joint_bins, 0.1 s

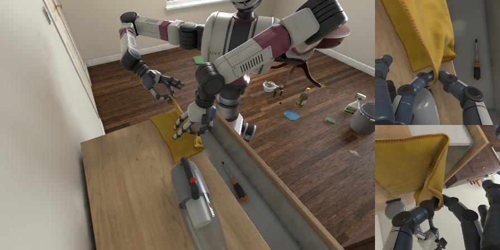R joints 88 103 86 136 -46 -50 -138, 330 -248 283, 16 81 -57, -89 37 27, 0, tips 0 -3 143, 23 78 145, 0 9 150, -23 77 145. L joints 132 -3 49 85 143 55 171, 507 -66 294, 2 -11 -99, -38 92 -11, 0, tips 0 8 146, 23 -78 145, 0 -6 148, -23 -83 144. Torso joints 241. Camera 962 45 826, -65 -21 -73, -31 95 0

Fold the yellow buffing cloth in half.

126 128 124 124 129 133 132 0 128 128 128 128 128 128 128 128 128 128 128 128 122 124 128 119 128 130 125 0 128 128 128 128 128 128 128 128 128 128 128 128 128
